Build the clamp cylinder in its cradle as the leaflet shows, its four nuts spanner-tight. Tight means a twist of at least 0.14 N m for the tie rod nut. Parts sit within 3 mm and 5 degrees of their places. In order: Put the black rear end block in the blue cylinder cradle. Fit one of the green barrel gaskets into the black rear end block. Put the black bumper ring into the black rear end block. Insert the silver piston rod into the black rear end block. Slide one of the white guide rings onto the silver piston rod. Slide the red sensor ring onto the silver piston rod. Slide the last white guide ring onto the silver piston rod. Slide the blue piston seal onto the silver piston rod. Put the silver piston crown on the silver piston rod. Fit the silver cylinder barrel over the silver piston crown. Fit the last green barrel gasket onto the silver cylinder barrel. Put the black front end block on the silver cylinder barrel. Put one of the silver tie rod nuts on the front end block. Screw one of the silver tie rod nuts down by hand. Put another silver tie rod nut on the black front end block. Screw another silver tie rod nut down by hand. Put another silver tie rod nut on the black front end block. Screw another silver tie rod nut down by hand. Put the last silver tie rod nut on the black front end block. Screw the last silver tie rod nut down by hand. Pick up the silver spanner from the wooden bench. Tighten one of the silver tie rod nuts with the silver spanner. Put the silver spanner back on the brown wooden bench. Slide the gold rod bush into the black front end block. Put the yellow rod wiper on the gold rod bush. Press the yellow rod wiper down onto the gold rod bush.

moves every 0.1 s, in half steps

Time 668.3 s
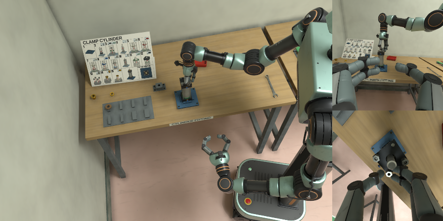C556 R499817503500600500541500591014t500484646i512515647m488515646e578767487 L526809413485491598599498515029t500524629i512477631m488477631e607784343

Ri500495500
Rt500505500i500495500m500495500
Rt500505500i500494500m500495500
R502498499500502500500t500501500i500494500m500499500
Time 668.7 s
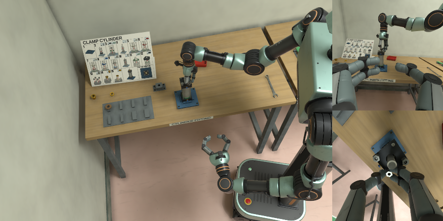C556 R499817503500600500541500591006t500489646i512510647m488511647e578767486 L526809413485491598599498515029t500524629i512477631m488477631e607784343

R502498499500516500500i500494500
R501498502500534500500t500504498i500498499m500497499
R501498502501564502500t500508497i500497498m500493498
R500498500501590502500m500493497
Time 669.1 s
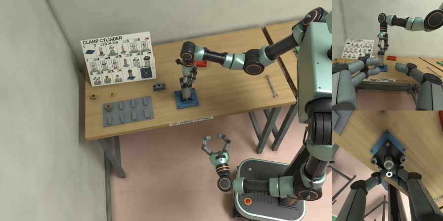C556 R499817503500600500556500583004t500489646i512508647m488512647e578767487 L526809413485491598599498515029t500524629i512477631m488477631e607784343

R502498499500604500500t500508497i500497498
R503498501500602500500t500508497i500496498m500493497
R503498501500578500500i500495498
R503498501500550500500t500506497i500496498m500494498
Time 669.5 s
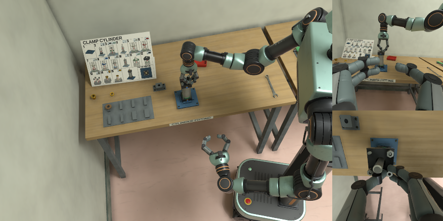C556 R499817505500600501598500521002t500490646i512508647m488511647e578767487 L526809413485491598599498515029t500524629i512477631m488477631e607784343

R503498501500526500500t500502499i500499499m500498499
Rt500499500i500501500m500501500
Rt500498500i500503500m500502500
Rt500497500i500504500m500503500
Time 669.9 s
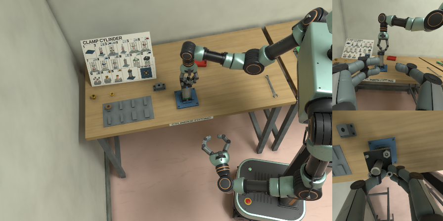C556 R500817505500600501600500510005t500489646i512509646m488512647e578767487 L526809413485491598599498515029t500524629i512477631m488477631e608784343

Rt500496500i500505500m500505500
Rt500495500i500506500m500505500
Rt500497500i500506501m500503500
Ri500503500m500499500
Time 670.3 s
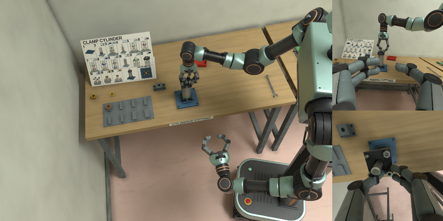C556 R500817505500600501599500510015t500484646i512515647m488517647e578767487 L526809413485491598599498515029t500524629i512477631m488477631e607784343

Ri500501500
R502498499500498500500i500499500
R504498499500486500500
R504498499500466500500
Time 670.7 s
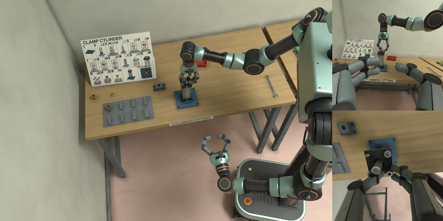C556 R500817505500600501598500517014t500484646i512515647m488515647e578767487 L526809413485491598599498515029t500524629i512477631m488477631e607784343

R503498497500436500500
R503496497500410500500
R503496497500398500500
R504498499498400501500
